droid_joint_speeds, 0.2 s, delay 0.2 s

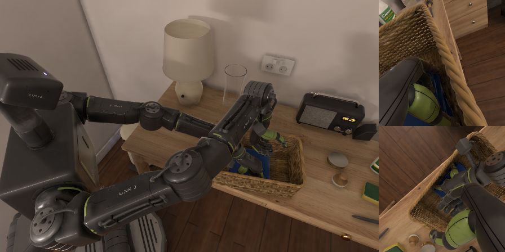R joints 109 11 -103 43 94 -90 -116, 671 -189 270, 67 -45 -59, -49 33 -81, 40, tips 15 19 124, 21 74 126, 4 74 125, -12 75 122, -28 77 109. L joints 79 -15 -98 23 100 -37 3, 639 -157 25, -7 -21 -98, -84 55 -5, 71, tips 14 12 123, 15 -104 124, 6 -44 75, -10 -40 66, -21 -39 60. Torso joints 332. Camera 263 -506 863, 23 64 -73, 93 -36 -3

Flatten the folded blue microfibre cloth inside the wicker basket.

[-0.01, -0.01, 0.00, -0.02, 0.00, 0.00, -0.01, 0.59, 0.000, 0.000, 0.000, 0.000, 0.000, 0.000, 0.000, 0.000, 0.000, 0.000, 0.000, 0.000, 0.000, 0.000, 0.000, -0.01, -0.02, 0.01, -0.04, 0.01, -0.01, -0.03, 0.56, 0.001, -0.009, 0.002, 0.000, 0.003, 0.002, 0.000, 0.000, -0.006, 0.000, 0.000, -0.005, 0.005, 0.000, -0.005, 0.000]
